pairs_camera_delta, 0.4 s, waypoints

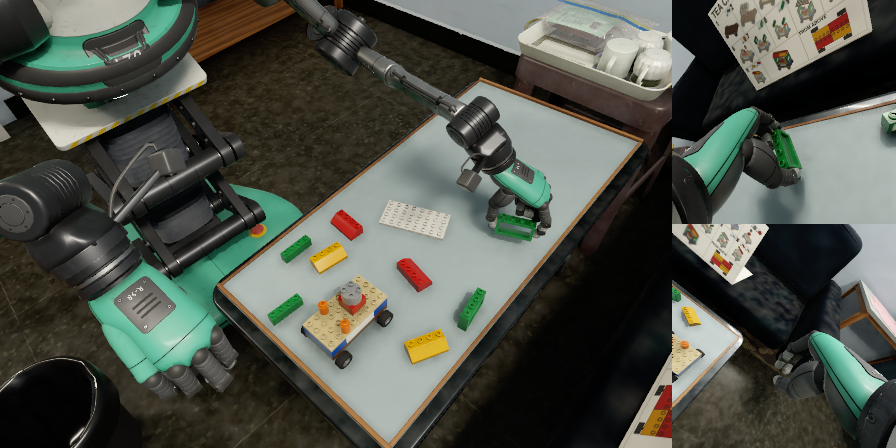R -132 143 472, 8 65 75, 77 44 -46, 9, tips 15 35 124, 23 59 126, 6 59 125, -10 40 66, -21 39 60. L 318 6 805, 9 65 75, -92 -23 31, 38, tips 15 -10 124, 15 -83 125, 6 -44 68, -10 -40 60, -21 -40 55. Camera 699, -8 -65 -76

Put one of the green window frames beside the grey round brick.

R: position x=+0 y=+0 z=+0 grip=+1 thumb thumb_x=+0 thumb_y=+0 thumb_z=+0 index index_x=+0 index_y=+0 index_z=+0 middle middle_x=+0 middle_y=+0 middle_z=+0 ring ring_x=+0 ring_y=+0 ring_z=-1 little little_x=-1 little_y=+0 little_z=+0 | L: position x=-3 y=-2 z=-4 rotation rx=+0.0 ry=-0.1 rz=+0.1 grip=-15 thumb thumb_x=+1 thumb_y=-21 thumb_z=-3 index index_x=+2 index_y=+22 index_z=-3 middle middle_x=+0 middle_y=+0 middle_z=-4 ring ring_x=+0 ring_y=-1 ring_z=-3 little little_x=+0 little_y=-1 little_z=-3
